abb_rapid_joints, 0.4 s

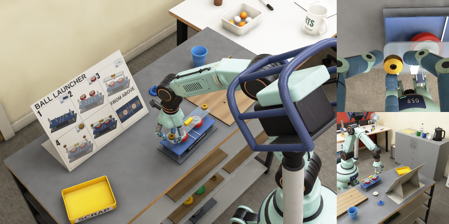R joints 1 10 107 0 52 132, 428 -3 116, -1 0 -100, -68 -73 0, 30, tips 0 -23 146, 19 13 146, -21 10 146. Torso joints 149. Base. Camera -67 864 1367, 34 -58 -75, -87 -49 -2
MoveAbsJ [0.6,9.9,106.7,0.5,52.4,132.2], vmax, fine, tool0;
g_MoveTo 30.5;
Set_thumb [0.0,-22.9,146.2];
Set_index [19.1,13.2,145.8];
Set_middle [-21.3,9.9,145.8];
Set_torso [149.4];
Set_base [0.0,0.0,0.0];

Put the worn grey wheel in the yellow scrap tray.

MoveAbsJ [2.1,9.0,103.4,0.8,56.6,131.1], vmax, fine, tool0;
g_MoveTo 72.7;
Set_thumb [0.0,-44.4,147.2];
Set_index [38.5,22.3,146.8];
Set_middle [-38.5,22.1,146.8];
Set_base [-0.1,-0.1,0.0];
